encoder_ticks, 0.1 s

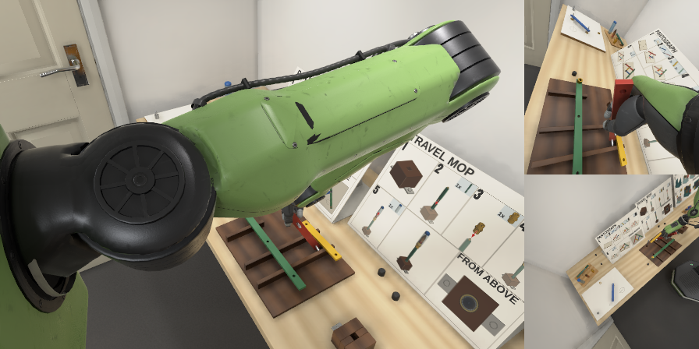R joints -57 105 116 -37 119, 388 -421 144, 0 -1 -100, 95 -30 0, 5, tips 16 34 124, 21 52 125, 4 57 125, -13 55 121. Torso joints 791. Base. Camera -156 -191 755, 74 -23 -64, -30 -96 0
1399,3241,3370,1625,3402,5,16,34,124,21,52,125,4,57,125,-13,55,121,791,0,0,2048

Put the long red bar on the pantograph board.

1395,3253,3376,1618,3415,0,16,50,119,20,47,122,4,51,123,-12,54,121,791,0,0,2048
